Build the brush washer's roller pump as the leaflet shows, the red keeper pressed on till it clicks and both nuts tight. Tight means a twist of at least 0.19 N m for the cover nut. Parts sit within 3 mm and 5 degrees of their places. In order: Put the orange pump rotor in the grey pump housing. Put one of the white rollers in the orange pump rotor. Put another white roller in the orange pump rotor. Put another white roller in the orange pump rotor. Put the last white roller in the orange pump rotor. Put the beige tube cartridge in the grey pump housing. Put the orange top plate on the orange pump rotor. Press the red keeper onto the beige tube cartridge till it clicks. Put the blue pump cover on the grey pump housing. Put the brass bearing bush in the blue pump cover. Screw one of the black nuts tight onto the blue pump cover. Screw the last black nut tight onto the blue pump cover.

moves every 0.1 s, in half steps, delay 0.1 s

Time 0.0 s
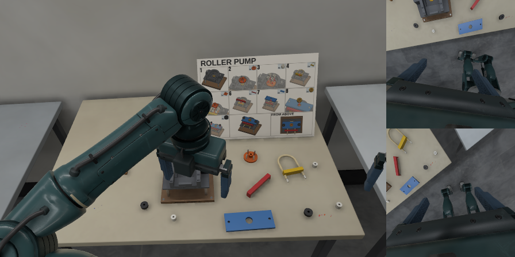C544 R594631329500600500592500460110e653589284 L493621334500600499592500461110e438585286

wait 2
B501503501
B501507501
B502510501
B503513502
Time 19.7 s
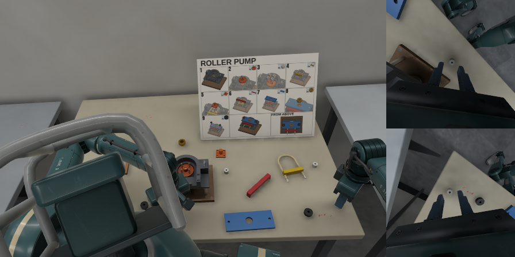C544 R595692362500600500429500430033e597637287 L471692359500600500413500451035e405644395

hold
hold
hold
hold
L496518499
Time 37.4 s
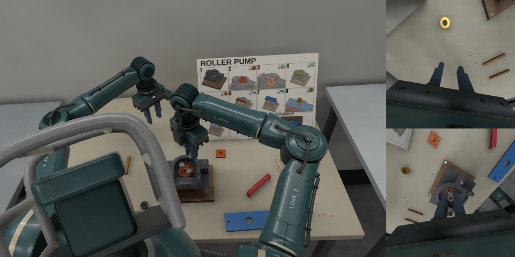C544 R485668392501600500569499428014e551621355 L452677445500600500429500429033e397632394

R496528500
R499520502
R500510500
R500504500
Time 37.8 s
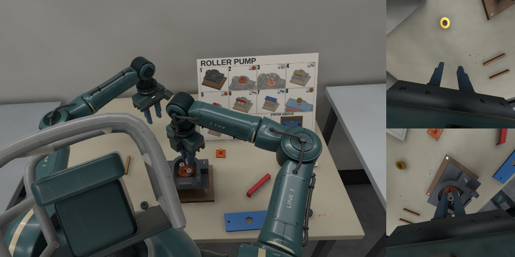C544 R484673392501600500570499429014e549624356 L452677445500600500429500429033e397632394

R500502500
hold
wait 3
R501500503
R502504505
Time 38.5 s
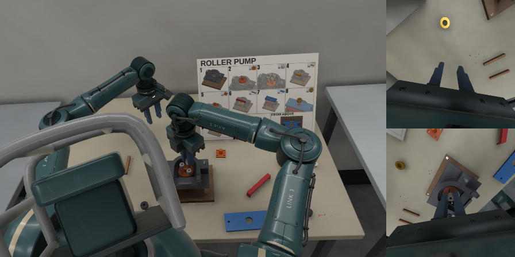C544 R484674392500600500570499429014e549624356 L452677445500600500429500429033e397632394

R502506505
R502508505
R500508504
R501510503
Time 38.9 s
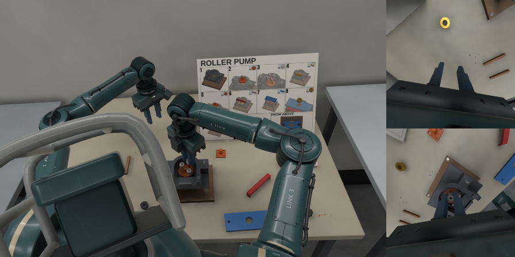C544 R484675393501600500570499429014e549625356 L452677445500600500429500429033e397632394

R500510500
R500510500
R500510500
R500510500
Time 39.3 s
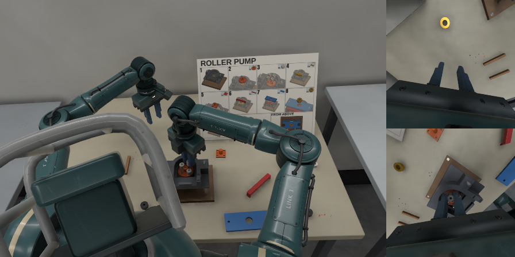C544 R484677393500600500570499429014e550626357 L452677445500600500429500429033e397632394

R502510501
R502508501
R500504500
R498502499
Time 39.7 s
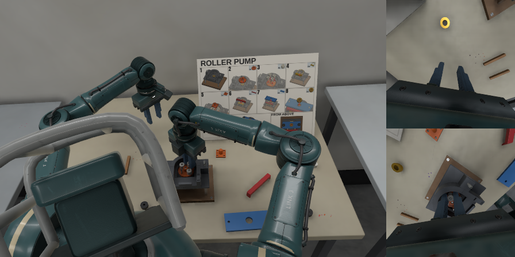C544 R485679393501600500570499429014e550627357 L452677445500600500429500429033e397632394

R498502499
R500502500
R500502500
hold
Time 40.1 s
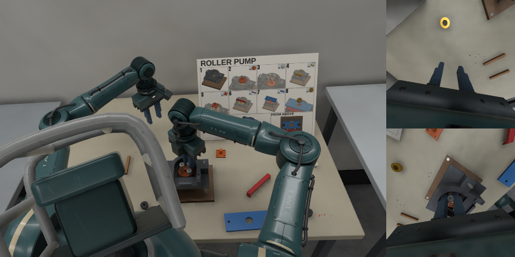C544 R484680393501600500570499429014e550627357 L452677445500600500429500429033e397632394

hold
hold
R500500500500500500515
R500500500500500500505
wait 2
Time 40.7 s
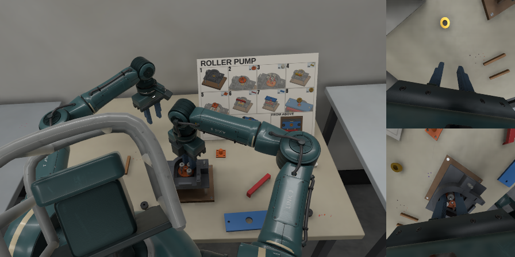C544 R484680393501600500570499429019e550627357 L452677445500600500429500429033e397632394

R500488500
R500466500
R515442501
R538424502
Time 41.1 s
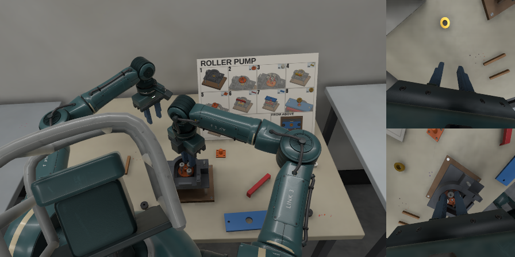C544 R485675393500600500570499429019e550626357 L452677445500600500429500429033e397632394

R571434505500500500515
R602466509
R620496511
R624508511500500500500e574512451
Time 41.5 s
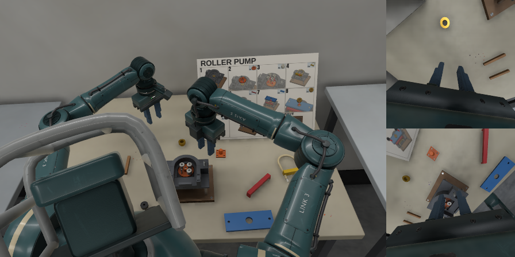C544 R505665395500600500570500429034e562622349 L452677445500600500429500429033e397632394

R622512512e566510450
R624516513
R624520513500500500500
R622524510
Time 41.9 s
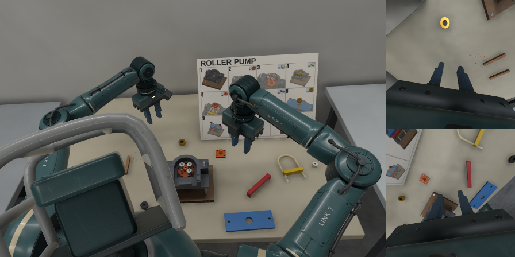C544 R531668397500600500570500429034e576626338 L452677445500600500429500429033e397632394

R622524510
R620524511
R622524512
R619524513
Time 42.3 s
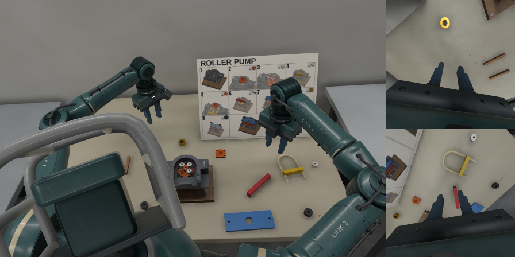C544 R554673399500600499570500429034e582629332 L452677445500600500429500429033e397632394

R622524512503500499500
R622526512
R609540511
R582568510500500500500
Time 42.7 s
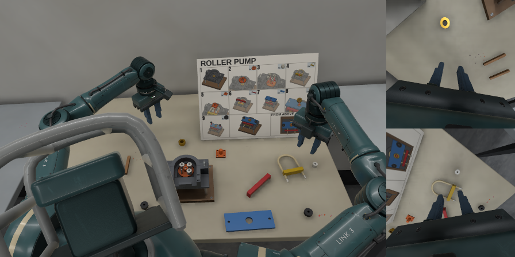C544 R580678401500600500570500429034e585632327 L452677445500600500429500429033e397632394

R551574507
R522556504e500514500
R504532501
R497518501
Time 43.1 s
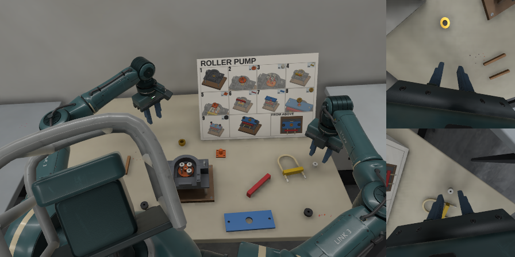C544 R589692402500600500570500429034e586637327 L452677445500600500429500429033e397632394

hold
R500504500
hold
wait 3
R502520501
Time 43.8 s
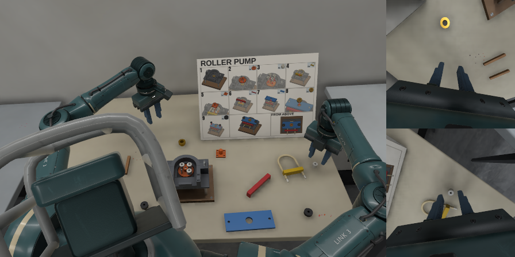C544 R589693402500600500570500429034e586638327 L452677445500600500429500429033e397632394

R504538501
R504540500
R502526501
R500514500
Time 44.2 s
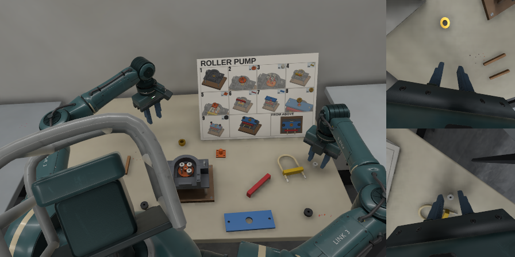C544 R590699402500600500570500429034e586640327 L452677445500600500429500429033e397632394

hold
hold
R500500500500498500466
hold
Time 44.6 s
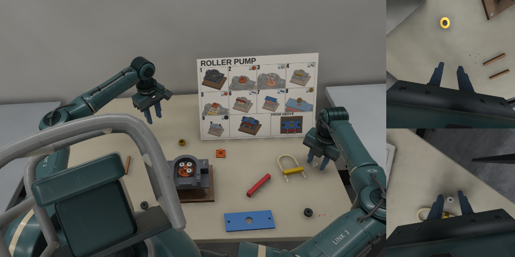C544 R590701402500600500571500429034e585641327 L452677445500600500429500429033e397632394

R500500500500500500500
hold
hold
hold
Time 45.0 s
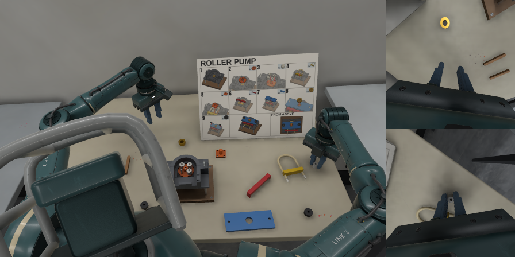C544 R590701402500600500571500429015e585641327 L452677445500600500429500429033e397632394

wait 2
R500476500
R496450499
R474424495
R446416490
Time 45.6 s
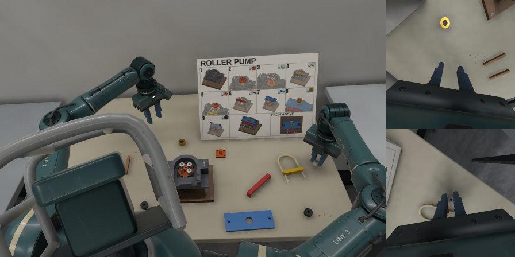C544 R590696402500600500571500429015e586639327 L452677445500600500429500429033e397632394

R415430487
R391454484
R378468484498500499500
R376468483
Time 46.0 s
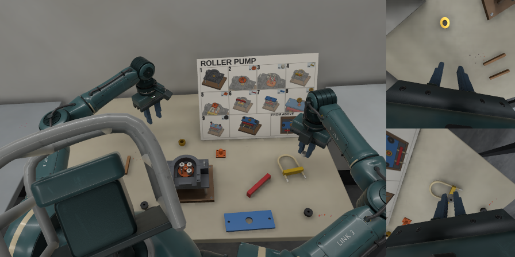C544 R570681400500600500570500429015e586633327 L452677445500600500429500429033e397632394

R376468483
R380470482499502502500e475476531
R379470482
R379470482
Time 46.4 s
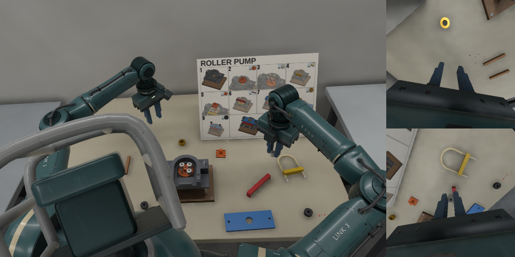C544 R547675397501600500570500429015e582630331 L452677445500600500429500429033e397632394

R380470484
R378470484498500499500
R380474482
R378478484
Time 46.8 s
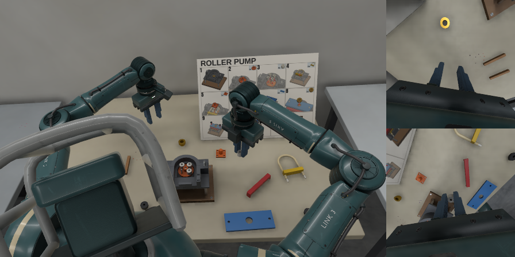C544 R518667392501600500570499428015e570624343 L452677445500600500429500429033e397632394

R378486484499502502500
R378494484e423480546
R382510485
R396528486
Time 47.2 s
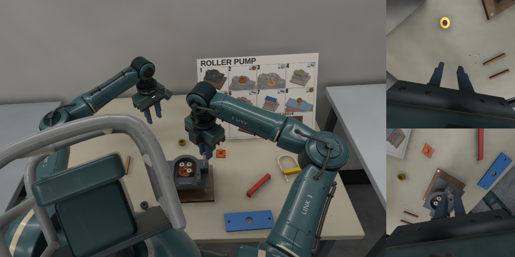C544 R495665389501600499569499428015e558621351 L452677445500600500429500429033e397632394

R433538492
R472536496
R494526500
R500518500
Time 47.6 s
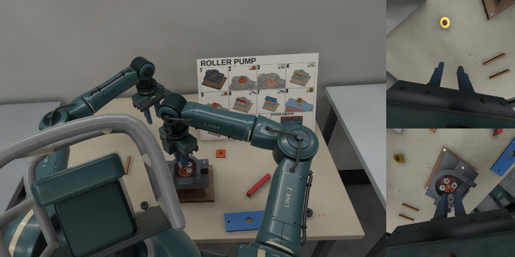C544 R479672387500600500569499428015e547623357 L452677445500600500429500429033e397632394

R500512500
R500506500
R500502500
hold
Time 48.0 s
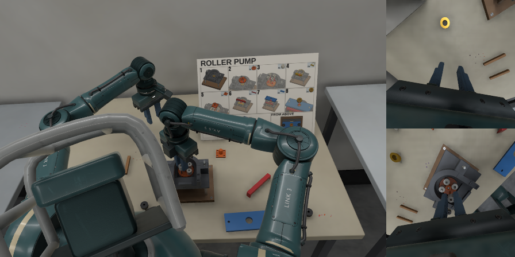C544 R479674387500600500569500428015e548624357 L452677445500600500429500429033e397632394

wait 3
R499502502
R499506504
R497508503
R497510501
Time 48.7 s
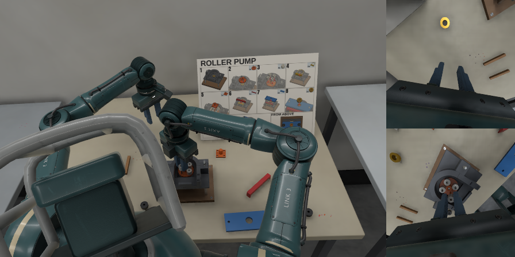C544 R479675388500600500569499428015e547624357 L452677445500600500429500429033e397632394

R500510500
R500512500
R500512500
R500512500
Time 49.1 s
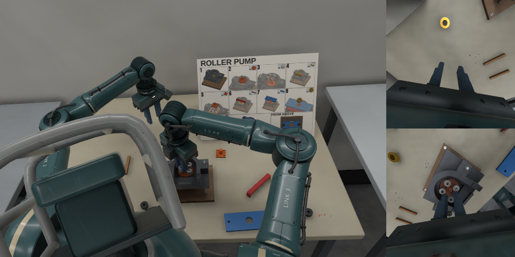C544 R479677388500600500569500428015e547625357 L452677445500600500429500429033e397632394

R500510500
R500508500
R500506500
hold
hold
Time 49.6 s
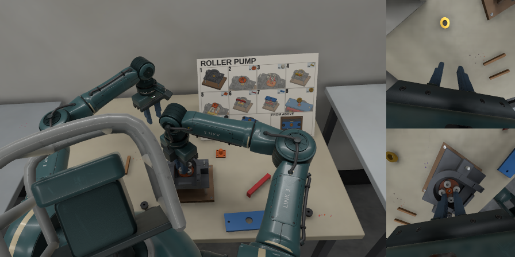C544 R479679388500600500569500428015e547626357 L452677445500600500429500429033e397632394

R500500500
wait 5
R500494500
R500488500
R499482502
R499480502
